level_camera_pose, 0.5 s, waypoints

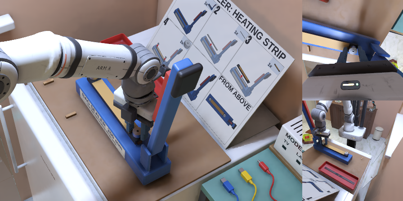R 21 977 747, 2 100 -3, 80 -3 -60, 33. Base. Camera 1077, 4 76 65, 100 -6 0
R505744437502600497580497440033 B500500500

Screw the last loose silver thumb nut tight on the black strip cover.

R505744437502600497594499535032
